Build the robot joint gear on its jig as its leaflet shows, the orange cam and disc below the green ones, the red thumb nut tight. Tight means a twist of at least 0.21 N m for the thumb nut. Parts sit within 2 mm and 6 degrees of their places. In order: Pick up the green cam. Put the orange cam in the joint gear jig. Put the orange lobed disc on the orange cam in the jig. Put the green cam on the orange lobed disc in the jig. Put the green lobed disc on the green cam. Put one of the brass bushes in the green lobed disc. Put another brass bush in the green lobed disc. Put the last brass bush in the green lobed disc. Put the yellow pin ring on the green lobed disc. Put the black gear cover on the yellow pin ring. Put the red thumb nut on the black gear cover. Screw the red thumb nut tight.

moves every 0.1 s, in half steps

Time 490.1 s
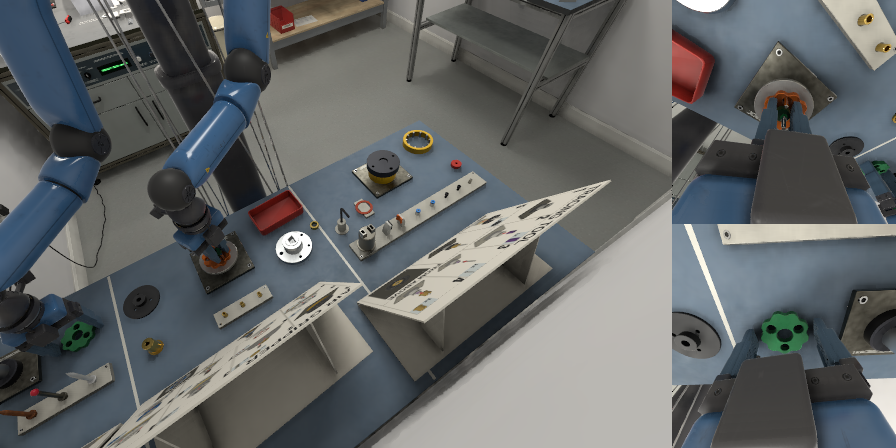C555 R347672298500600500424500435080e364602376 L420662342500600500452500412021e445593418

hold
hold
hold
R500500500500500500496 L502500500500500500515
R500502502500500500495 L502500500500500500508
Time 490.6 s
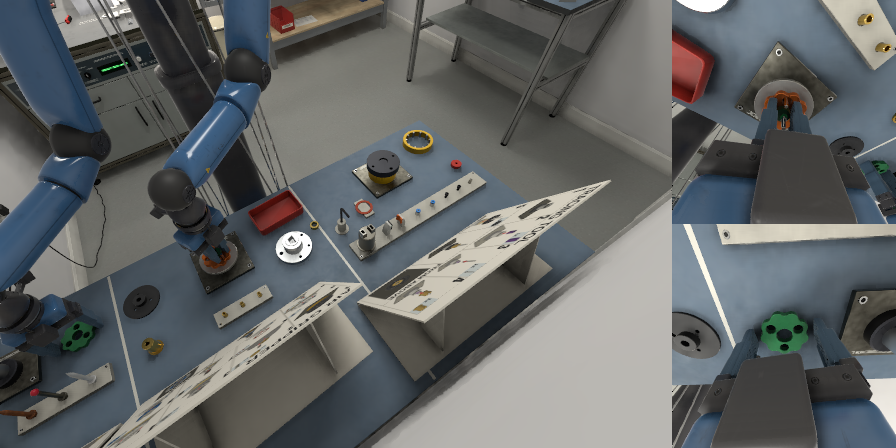C555 R347672298500600500424500435080e364602375 L420662342500600500452500412021e445593418

R500502502
R500502502
hold
hold
R500500500500502500460
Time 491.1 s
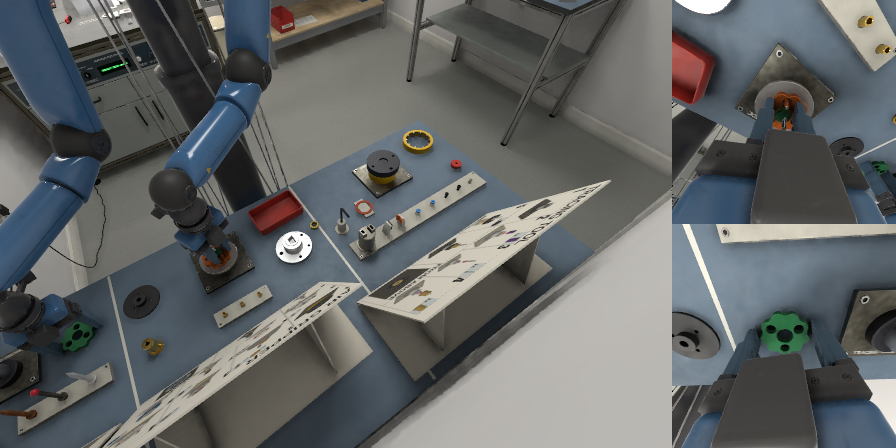C555 R347672298500600500424500435069e364602376 L421662342500600500452500412029e445593418

R500500500500502500460
R500500500500500500490
R500500502500500500490
R500500502500500500490
R500500500
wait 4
L500496500
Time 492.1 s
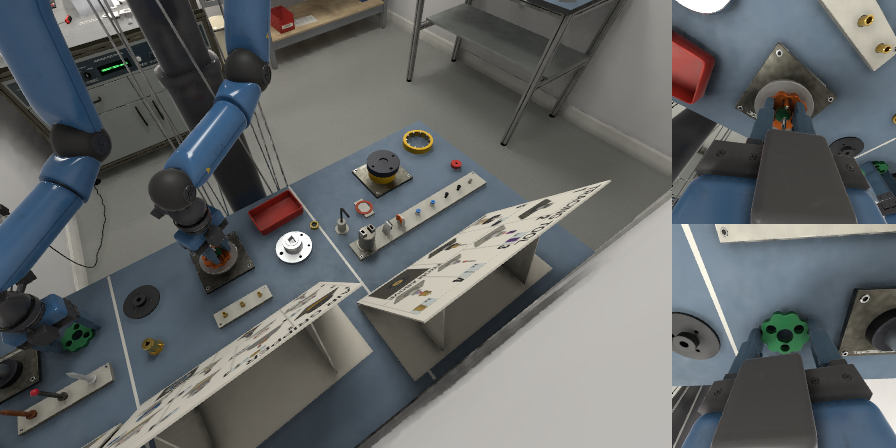C555 R347672298500600500424500435065e364602376 L420662342500600500452500412029e445593418

L500492500
L500486500
L500478498
L500468498
L500462500
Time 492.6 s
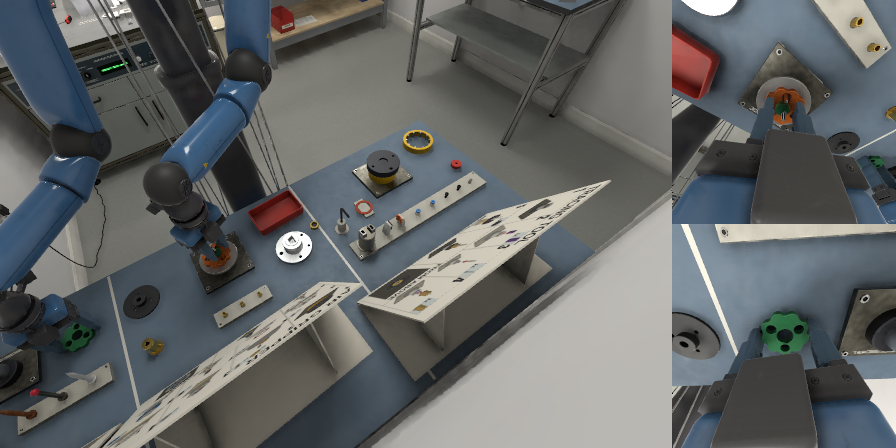C555 R347672298500600500424500435065e364602376 L420657342500600500452500412029e445594418

L505464505
L512468512
L525470527
L541474540
L554486549
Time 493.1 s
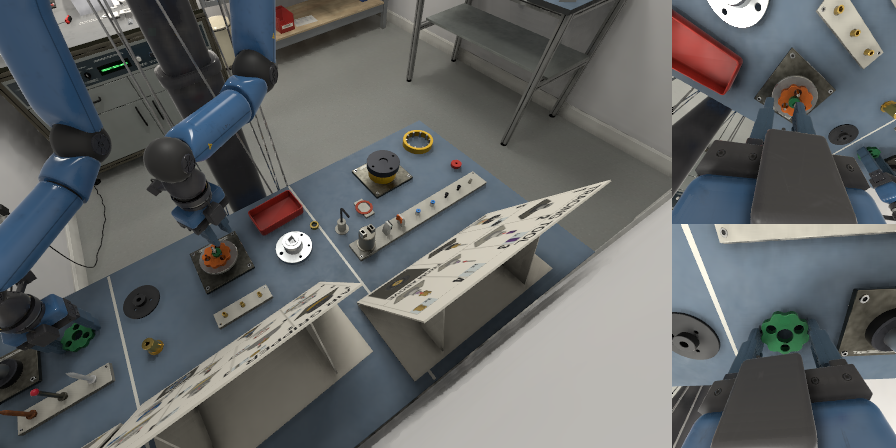C555 R347672298500600500424500435065e364602376 L425649346500600500452500412029e448597424

L561494552
L563500553
L563502553500500500505
R500496500 L565504555
R500490500 L569504558502500498512
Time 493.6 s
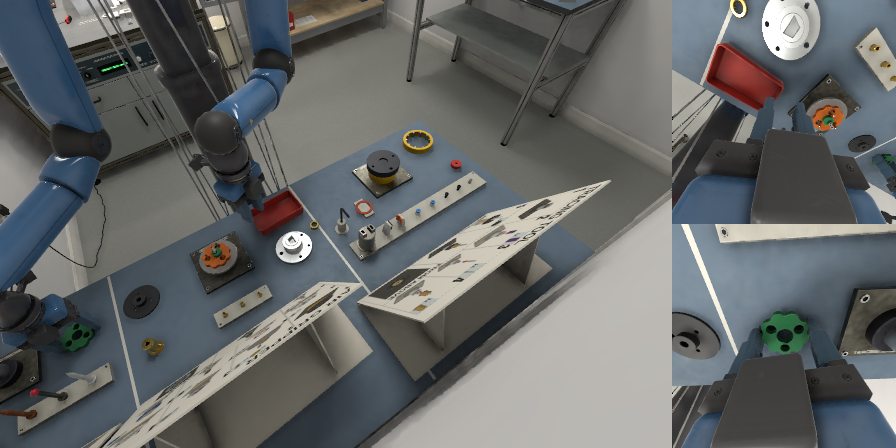C555 R347672299500600500424500435065e364602376 L442647361499600499452499412029e456603441

R500480500 L573502558
R500474502 L576500559500500500507
R502468502 L580500560500502500500
R505464505 L579498557500502498507
R511462506500502500500 L578500559
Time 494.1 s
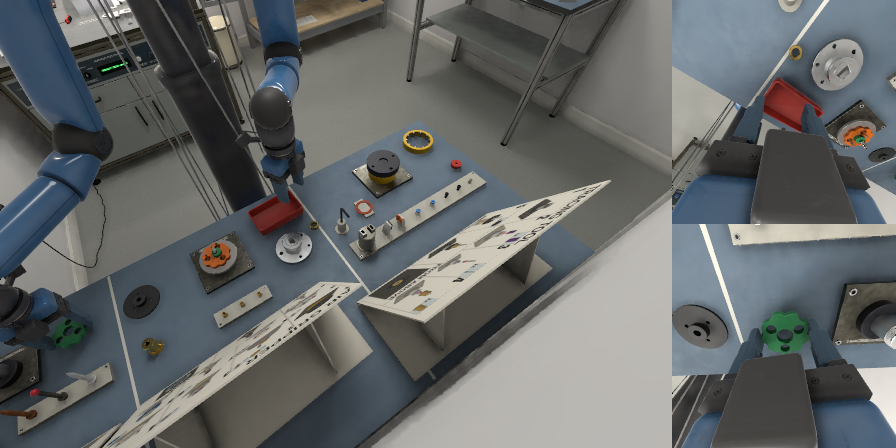C555 R347664299500600500424500435065e364602377 L465647379499600500451499413055e459605457

R519462510500504500500 L580502564500502498506
R531462518500506500500 L580502562
R544462525500508500500 L580502560502502498507
R555468533502510500500 L582504560502502498500
R562476536502510498500 L585506559500502498507
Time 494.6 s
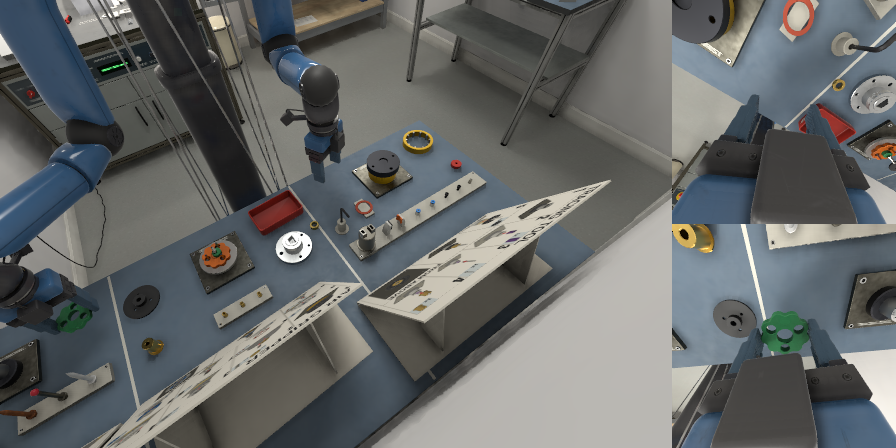C555 R357654305499600500420499440065e367604384 L487648396499600500450500413068e455605467

R562484536500512498500 L585506559500504498500
R560490536500514500500 L583504558500504498507
R562492540500514500500 L583502558
R563492542500514498500 L581502558502502498507
R567492543500516498500 L581502556502504498500
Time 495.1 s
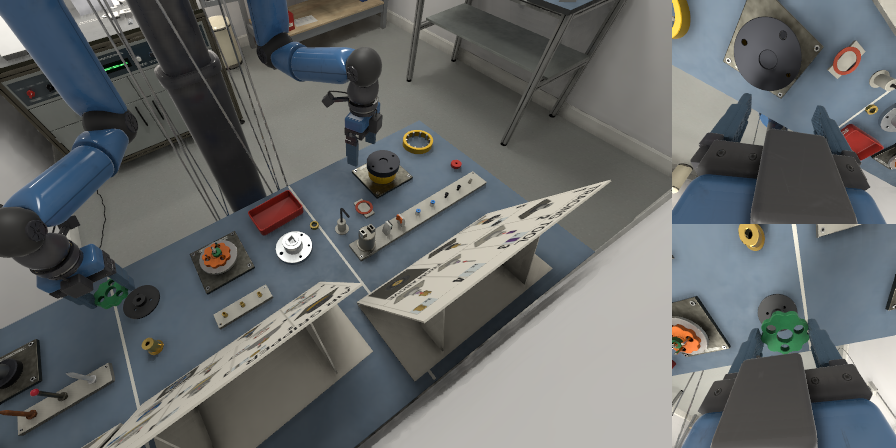C555 R375651315500600500413499451065e369605394 L510649412500600500447500415089e453605466

R569494543500516498500 L578504553500504498505
R569496543500514500500 L574504550
R567496543500514500500 L572504550502502498500
R563496542500514498500 L568506547
R562498540500514498500 L565508545500502500500
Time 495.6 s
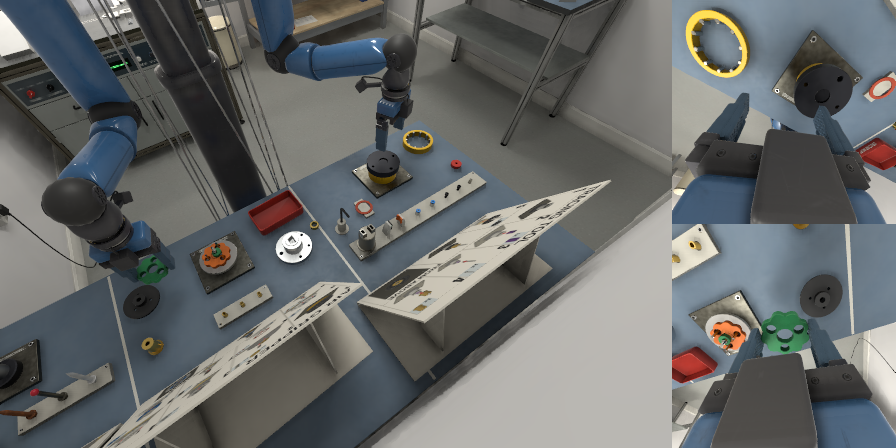C555 R394650328499600499407499465065e368605402 L530650427500600500445500416094e459605460

R562500538502512498500 L567512545500502500500
R560500538502512498500 L567516543502502498500
R557500535500510498500 L562522540502502498500
R553500532500508500500 L555528535500502498500
R549504530500506500500 L544530528
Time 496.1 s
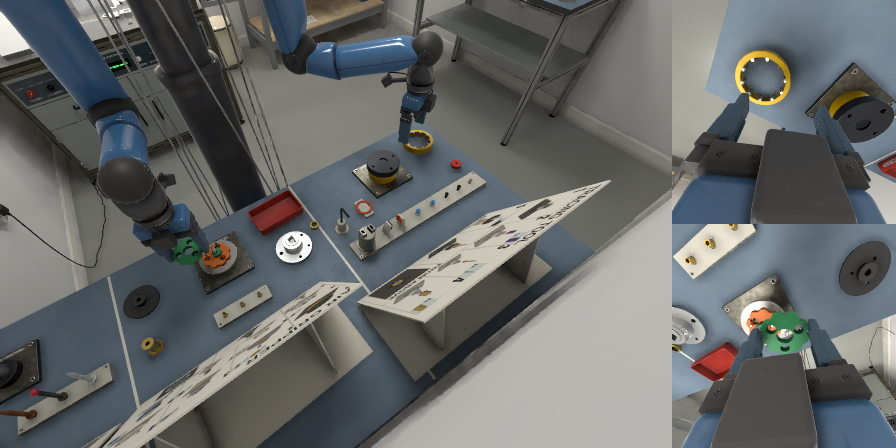C555 R409650337500600500403499474065e367605403 L546655437499600500444500417094e470604457

R546510527500504498500 L532530522
R535516521 L523526517
R524520513500502498500 L516522511
R511522506 L509522508
R504522503 L506520503
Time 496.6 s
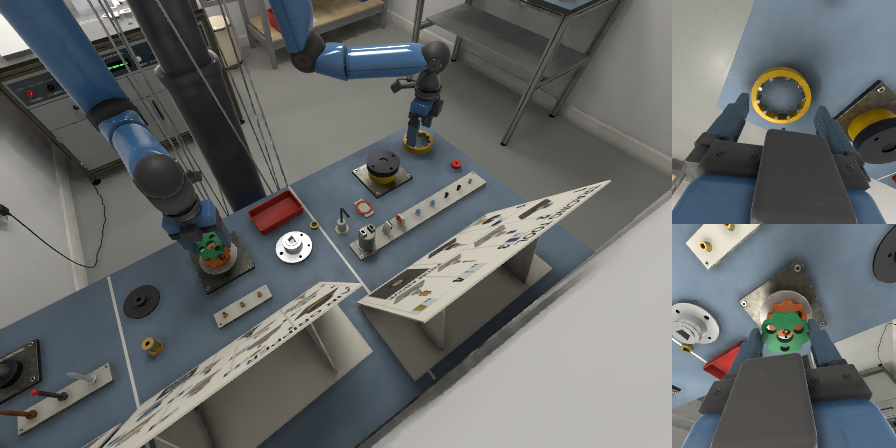C555 R419654343500600500403500477065e367605403 L553664442500600500443500418094e474604457

R500518502 L504514501
R500512500 L502510500
hold
R500500500
hold
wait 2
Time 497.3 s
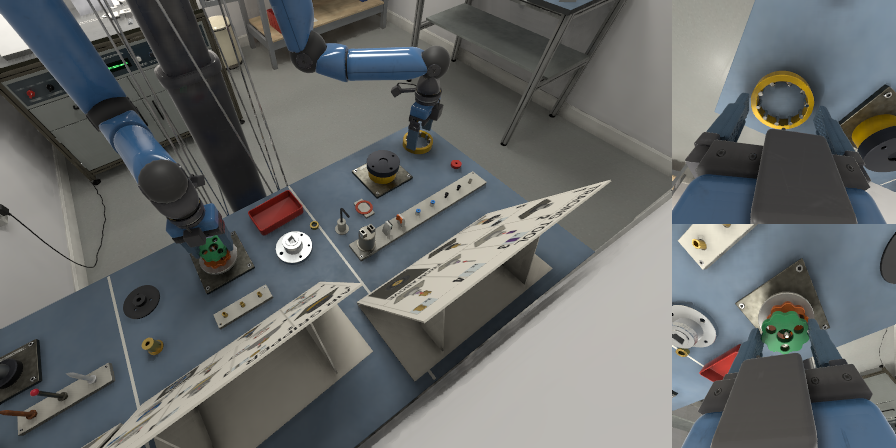C555 R419657343500600500403500477065e366605403 L554666442500600500444500417094e475604457

R498502500
R498504502
R500506502
R500506500
R500506500
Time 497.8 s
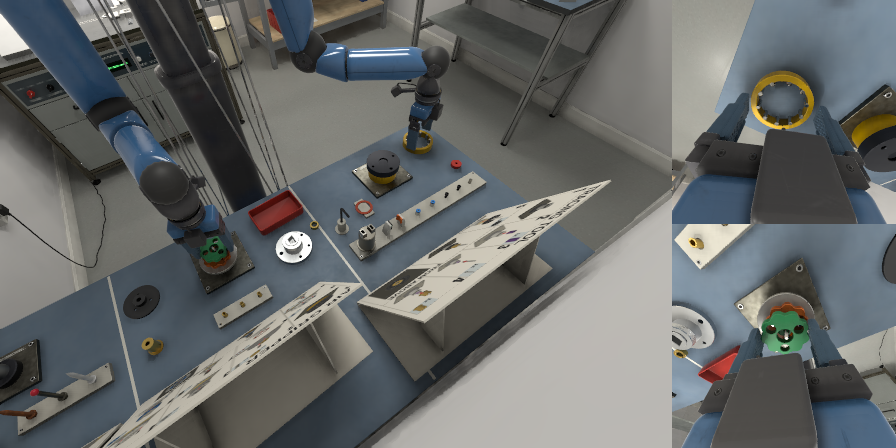C555 R419658343500600500403500477065e366605403 L554666442500600500444500417094e475604457

R500506500
R500508500
R500508498
R500506500
R500506500
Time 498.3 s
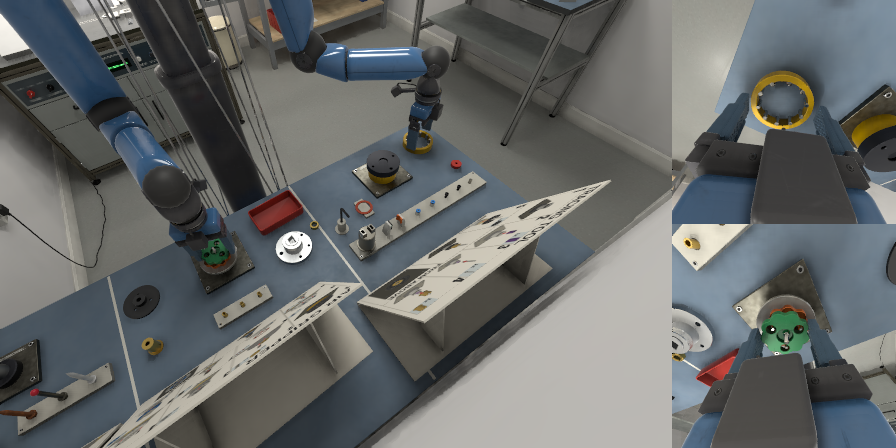C555 R419661343500600500403500477065e366605403 L554666442500600500444500417094e475604457

R500508502
R500508500
R500508500
hold
R500500500
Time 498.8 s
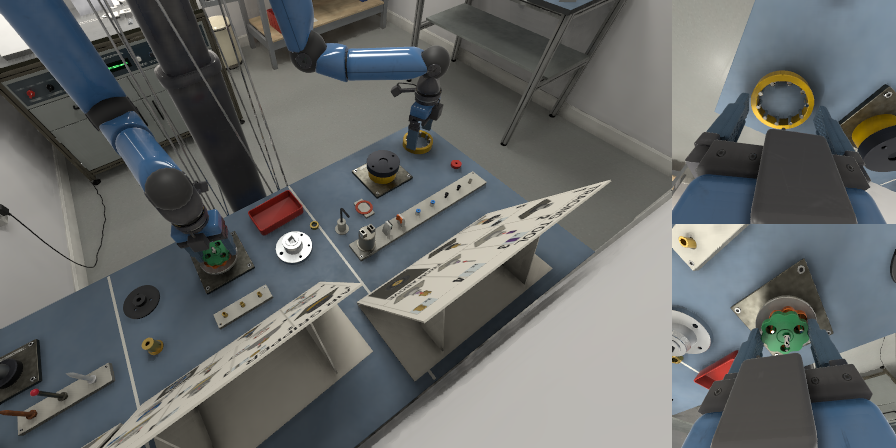C555 R419662343500600500403500477065e366605403 L554666443500600500444500417094e475604457

hold
hold
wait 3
R500500500500500500514
R500500500500500500511
hold
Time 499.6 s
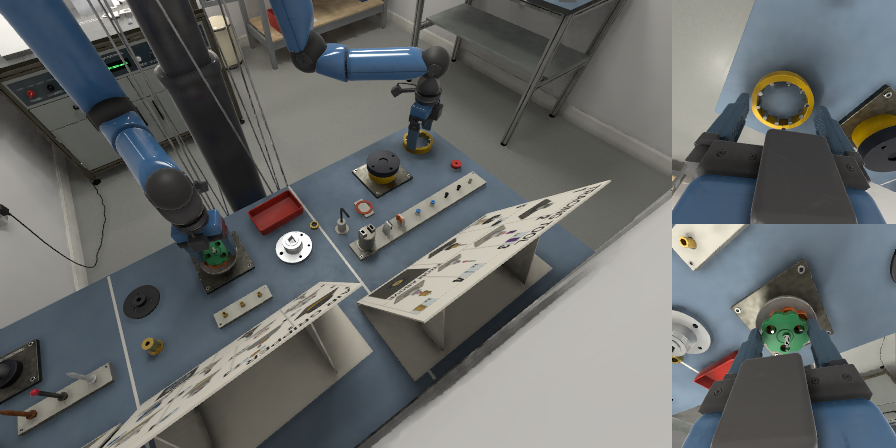C555 R419662343500600500403500477072e366605403 L554666442500600500444500417094e475604457

hold
hold
hold
R500496502
R500492502
R500486500
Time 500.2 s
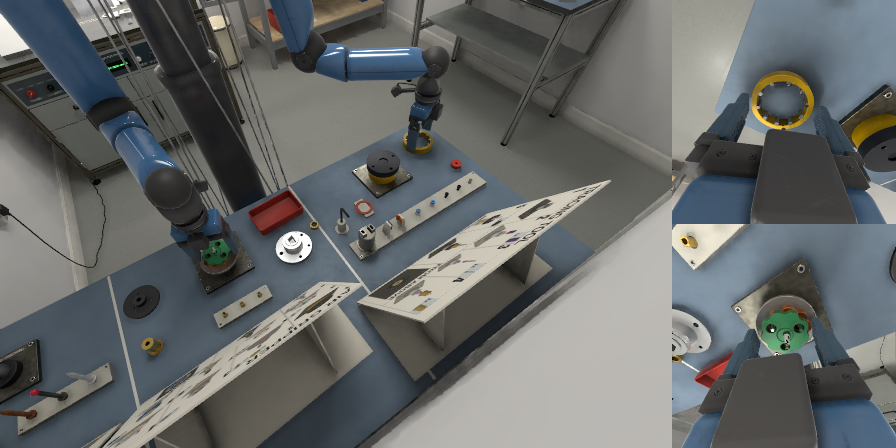C555 R419662343500600500403500477076e366605403 L554666442500600500444500417094e475604457

R500480500
R500474500
R500468498
R503470496
R507478493500500500496
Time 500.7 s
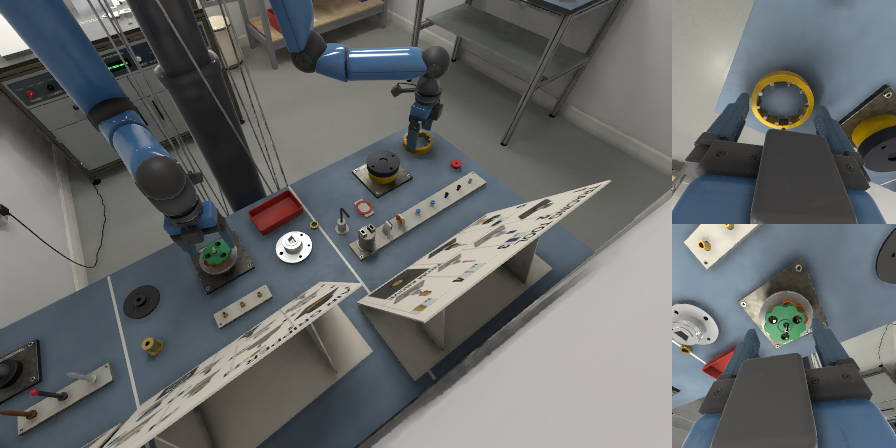C555 R419655343500600500403500477076e367605403 L554666442500600500444500417094e475604457

R517488483500502500500
R527496473500502502489
R537498464500504502500
R542498459500506500486
R542498459500506498500
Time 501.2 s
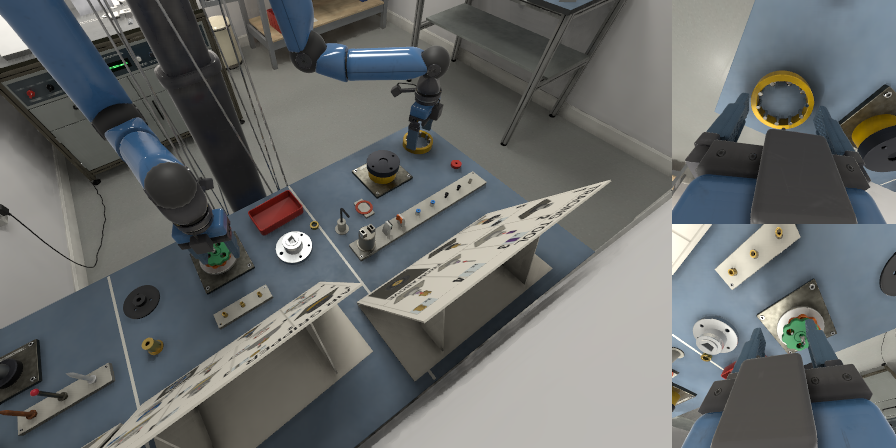C555 R427653335499600500402499480057e375605394 L554666442500600500444500417094e475604457

R541502463500508500492
R541508467500508500500
R542512469500508500493
R540516469500508500500
R536520470500508498492
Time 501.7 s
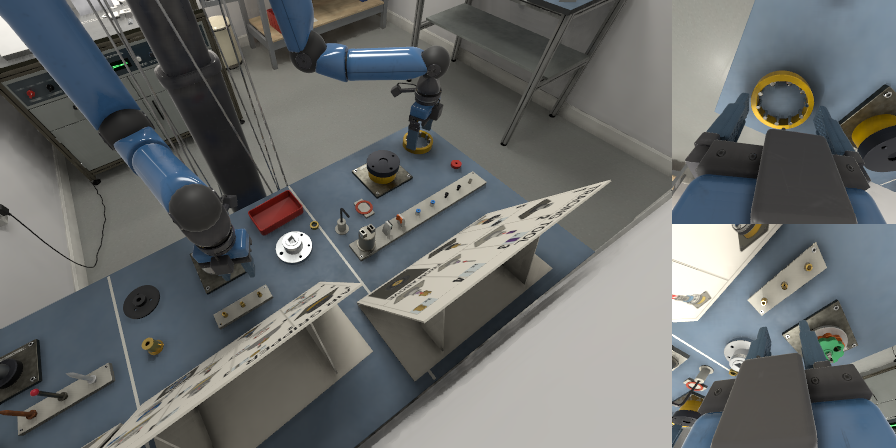C555 R438655326499600500401499487042e385602383 L554666442500600500444500417094e475604457

R529522475500508498500
R522522480498508500493
R517522485498506500500
R512520490500504500495
R507518493500504500500
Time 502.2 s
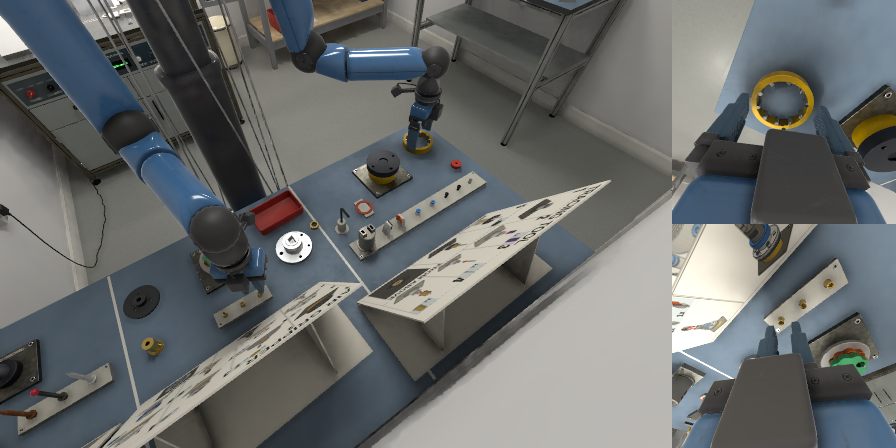C555 R445662320499600500400499494023e390600378 L554666442500600500444500417094e475604457

R505518495
R503516496
R500510498
R500504500
hold
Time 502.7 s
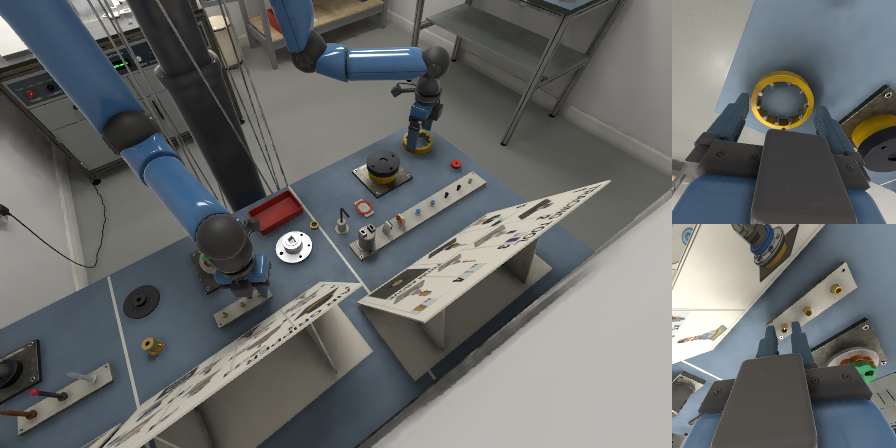C555 R446666319499600500400499495023e391599377 L554666442500600500444500417094e475604457

hold
R498502500500500500497
R498506502500500500495
R500508502
R500510500
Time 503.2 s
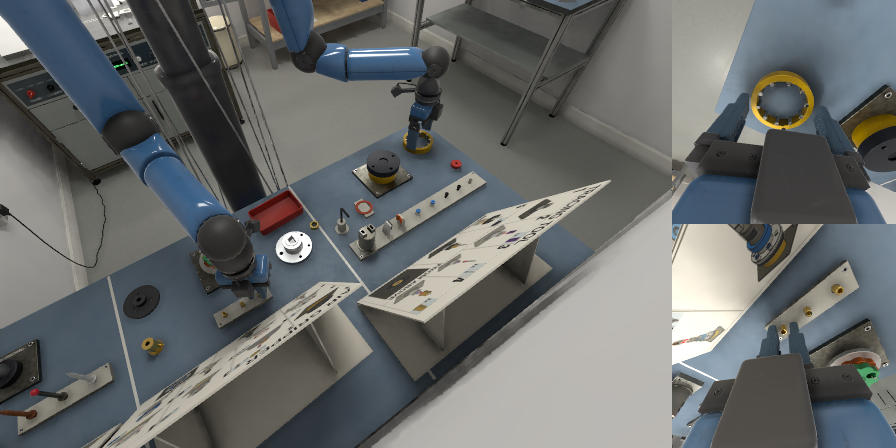C555 R445667319499600500400499495018e391599377 L554666442500600500444500417094e475604457

R500508500
R500506500
hold
hold
R500498500500500500483
hold
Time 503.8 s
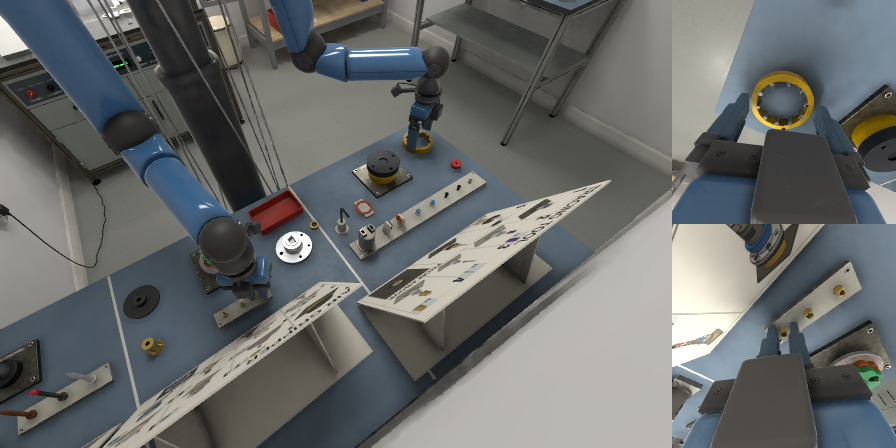C555 R445668319499600500400499495017e391599377 L554666442500600500444500417094e475604457

hold
hold
hold
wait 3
R498496502
R498492502
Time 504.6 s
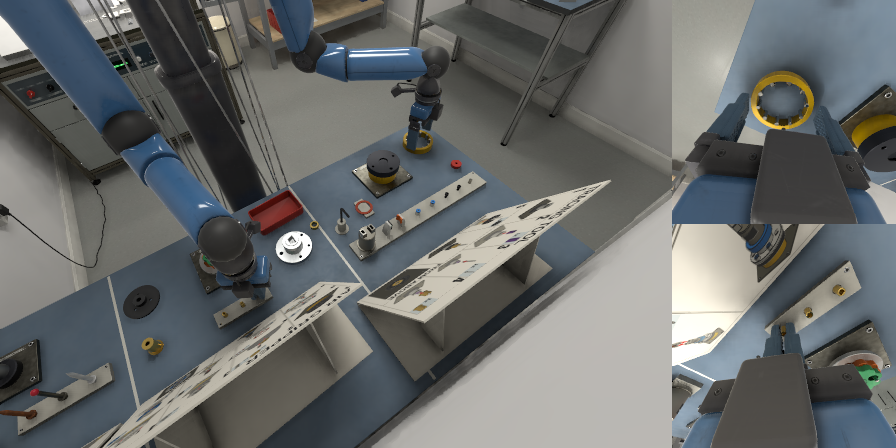C555 R445668319500600500400500495008e391599377 L554666442500600500444500417094e475604457

R498486502
R500478502500500500500
R500470502
R497466504
R495466505
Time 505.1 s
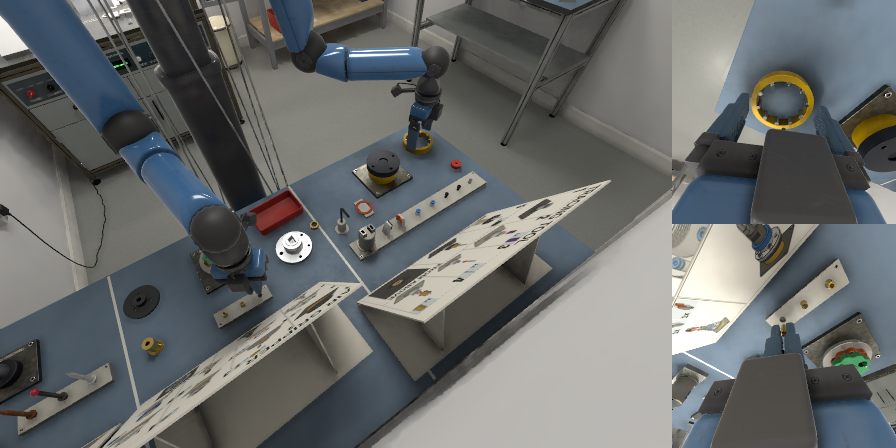C555 R445660320500600500400500495008e390600378 L554666442500600500444500417094e475604457

R492468509
R485468517
R475468526
R467470535
R460472541
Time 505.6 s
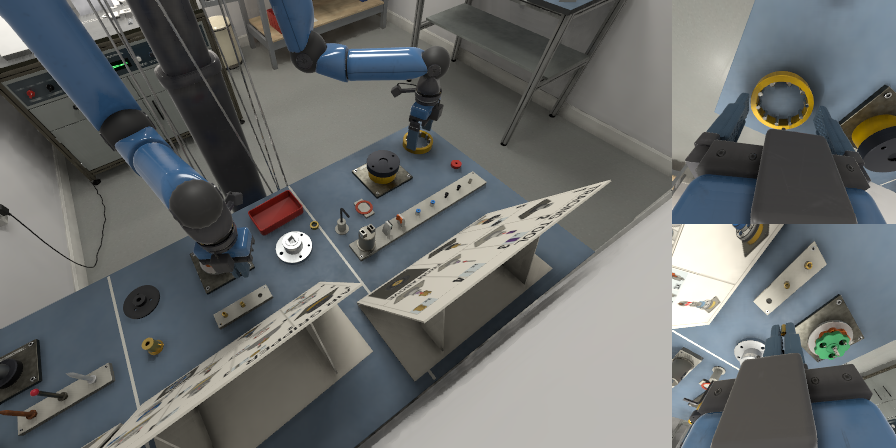C555 R439651327500600500400500495008e385602383 L554666442500600500444500417094e475604457

R457480543
R457488543
R457494543
R457500543
R457504543
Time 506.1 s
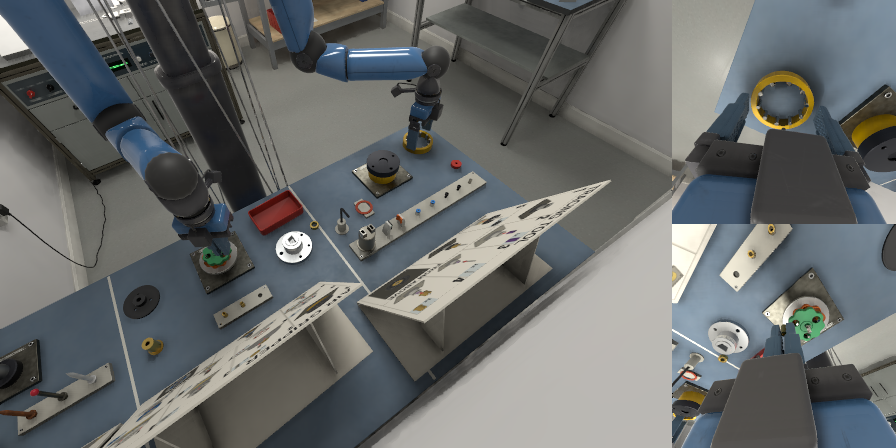C555 R427649339500600500400500495008e374605395 L554666442500600500444500417094e475604457

R458502541500500498500
R463502536
R470502531
R480504523
R487506514
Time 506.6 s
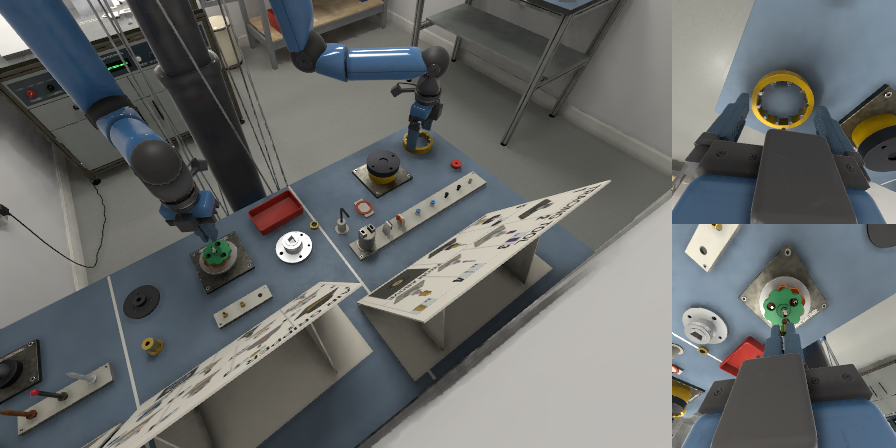C555 R419650347501600500400501495008e365605405 L553666443500600500444500417094e475604457

R492514509
R497520506
R498518502
R500512500
R500506500
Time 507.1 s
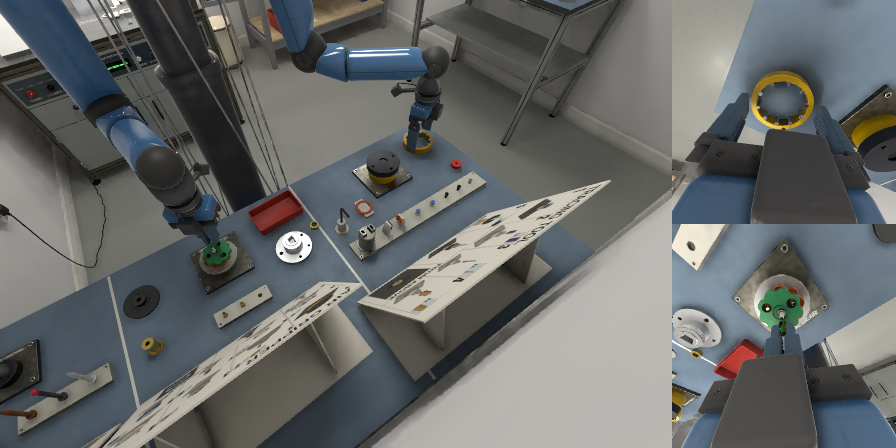C555 R418654348501600500400501495008e363605406 L554666442500600500444500417094e475604457

hold
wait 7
R500500502
hold
R498502502
R500504500
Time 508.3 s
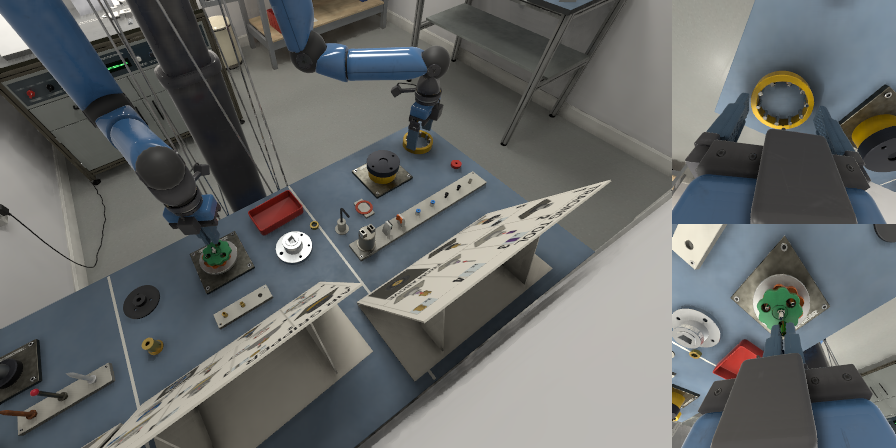C555 R417655348501600500400501495008e363605406 L554666442500600500444500417094e475604457

R500506500
R500506500
R500506500
R500506500
R500506500
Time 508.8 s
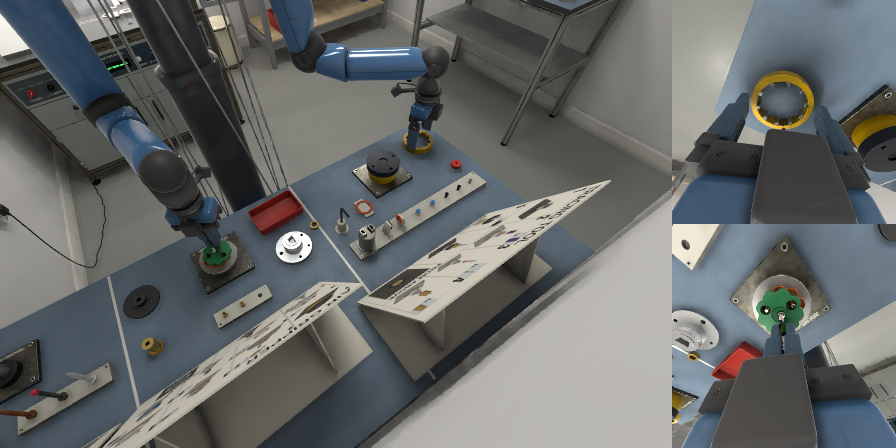C555 R418657348501600500400501495008e363605406 L554666442500600500444500417094e475604457

R500506502
R498506502
R498506502
R500506502
R500506502
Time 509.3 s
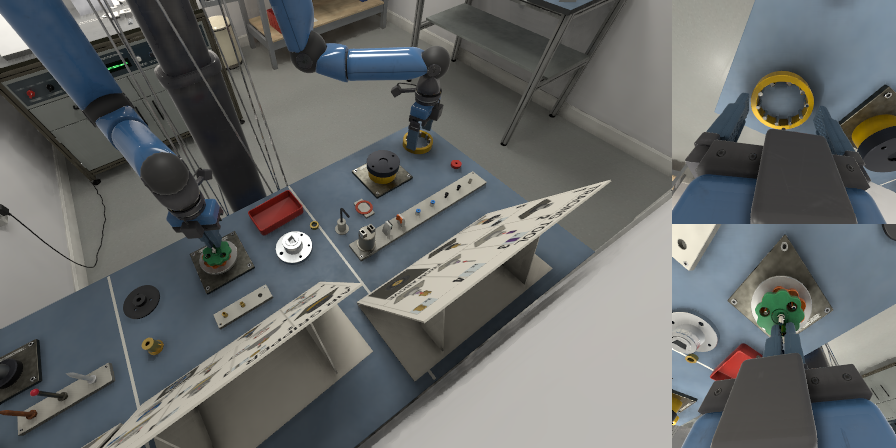C555 R418658348501600500400501495008e363605407 L554666442500600500444500417094e475604457

R498506502
R498506500
R498508502
R498508502
hold
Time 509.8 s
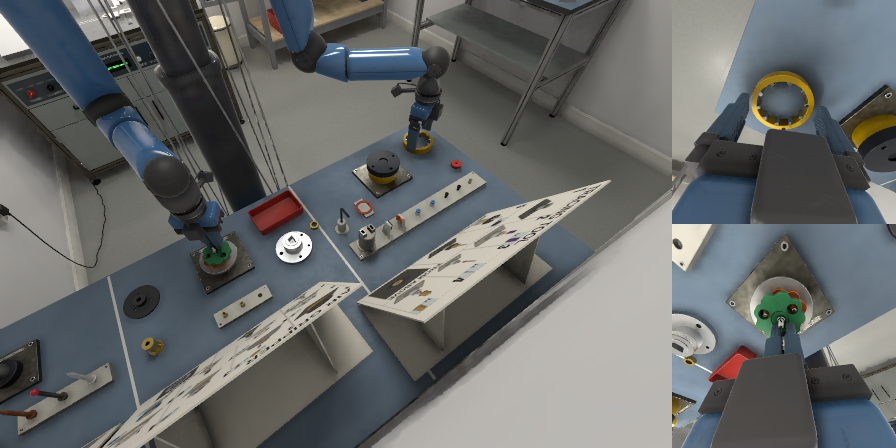C555 R417660348501600500400501495008e363605407 L554666442500600500444500417094e475604457

hold
R498502502500498502514
R498502502500498502508
R498502502500500500500
hold
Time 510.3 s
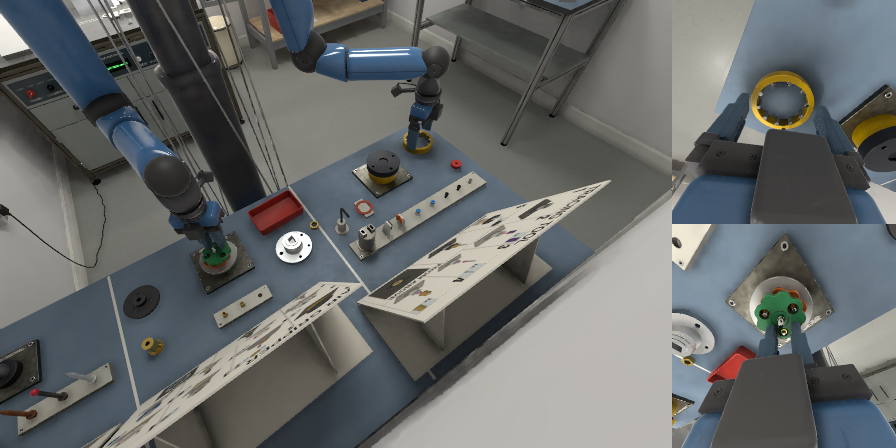C555 R417660348500600499400500495022e362605407 L554666443500600500444500417094e475604457

hold
hold
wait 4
R500500500
R500496500
R500492498
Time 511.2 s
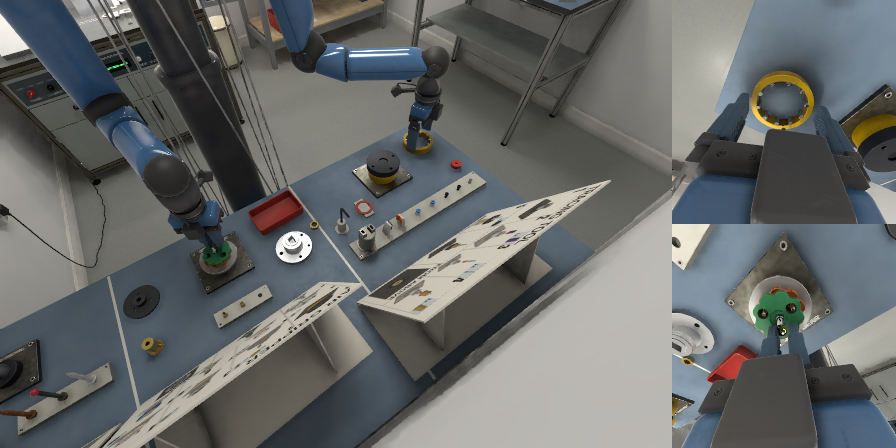C555 R417660348500600500400500495016e362605407 L554666442500600500444500417094e475604457

R500488498
R502484500
R502480500
R502476500
R502474498
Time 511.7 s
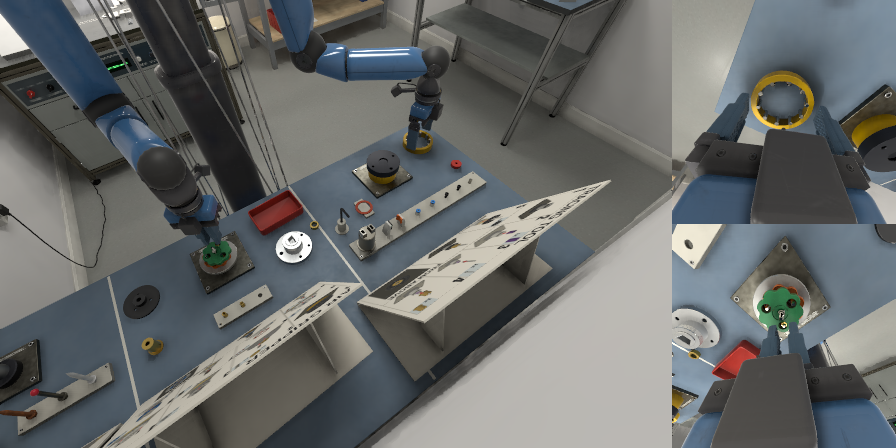C555 R418654348501600499400501495016e363605407 L554666442500600500444500417094e475604457

R501480496
R503490493
R508494487502498500500
R512496480502494500500
R518496471500490500500
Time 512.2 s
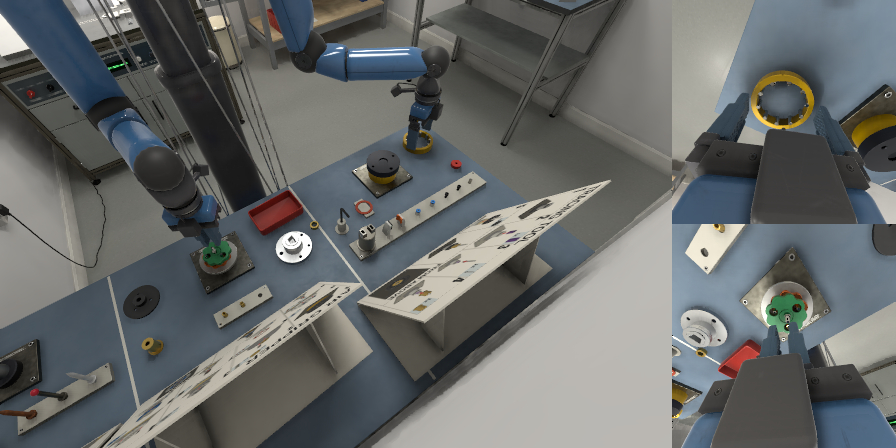C555 R420652344501600500400501492016e366605403 L554666443500600500444500417094e475604457

R521498465500486500500
R521498461500482500500
R522496457500478500500
R524496458500476500500
R524498460500474500500
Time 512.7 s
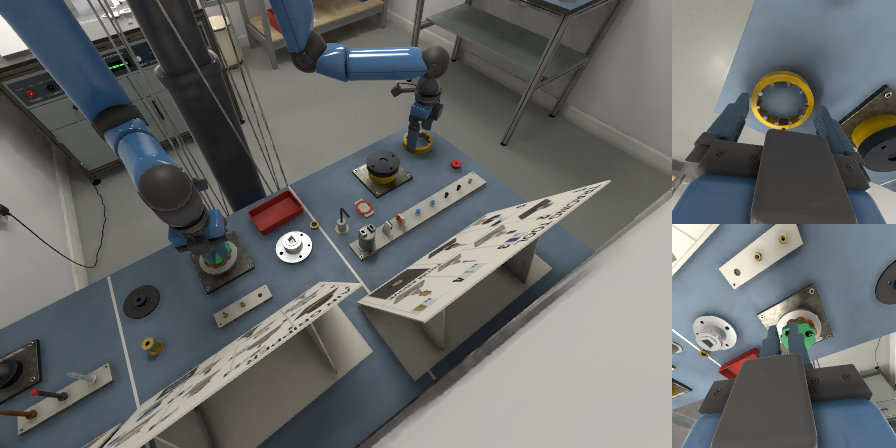C555 R426651333500600501404501472016e374605394 L554666442500600500444500417094e475604457

R521500463498472500500
R519502465498470500500
R517506464500468500500
R517510464500468500503
R516516466500468500500
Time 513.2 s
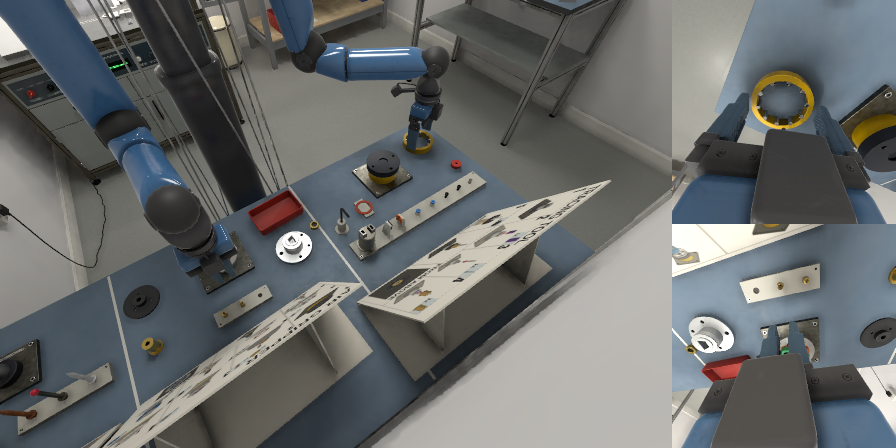C555 R431653323500600501417500445017e381603385 L554666442500600500444500417094e475604457

R516520468500468500500
R516520470498468500500
R513520474498468500500
R510520479500470500500
R509518483500474500500
